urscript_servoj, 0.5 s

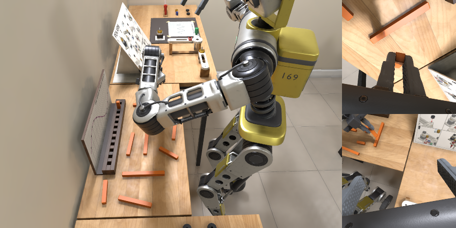R joints 41 64 11 129 -76 110 -172, 335 -279 377, 41 41 -82, 71 -70 1, 110. L joints 63 20 -73 101 -119 83 -43, 430 -16 113, 15 -26 -95, 87 -43 26, 13. Torso joints 440. Base. Camera 101 781 769, 21 -69 -69, -96 -29 0
servoj([0.7095, 1.1149, 0.1954, 2.2479, -1.3182, 1.9126, -3.0105]) # right
rq_move(0) # right
servoj([1.0915, 0.3565, -1.2803, 1.7669, -2.0738, 1.4553, -0.7464]) # left
rq_move(225) # left
set_torso([0.440])
set_base([0.000, 0.000, 0.0000])

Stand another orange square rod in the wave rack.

servoj([1.2024, 0.3656, -1.3984, 1.7590, -2.1680, 1.5392, -0.9333]) # left
rq_move(255) # left
set_base([0.000, 0.000, -0.0003])
